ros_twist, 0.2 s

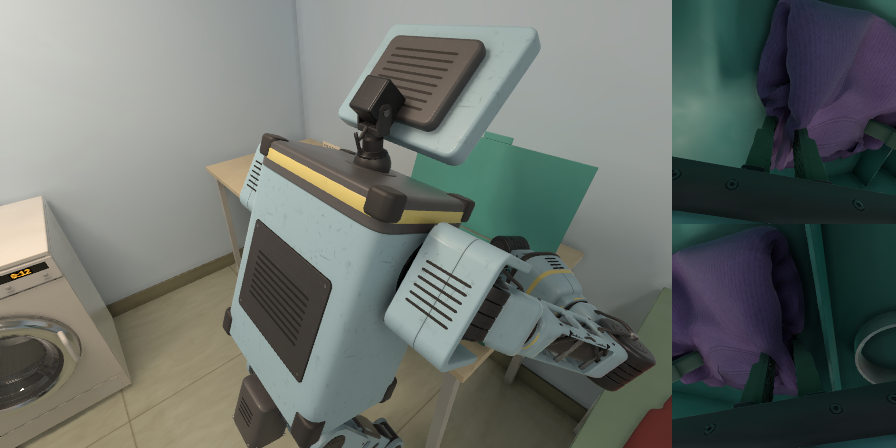R 439 -76 828, -3 38 -92, -3 -92 -38, 20. L 437 72 831, -4 -38 -93, -1 -93 38, 20. Base. Camera -315 -412 1547, 51 66 -55, 78 -62 -2

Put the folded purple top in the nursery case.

right_twist: {linear: {x: -0.002, y: -0.009, z: 0.003}, angular: {x: -0.03, y: -0.01, z: 0.05}}
right_gripper: {position: 0.020}
left_twist: {linear: {x: -0.001, y: 0.007, z: -0.001}, angular: {x: 0.00, y: -0.02, z: 0.02}}
left_gripper: {position: 0.020}
cmd_vel: {linear: {x: 0.000, y: 0.000}, angular: {z: 0.00}}
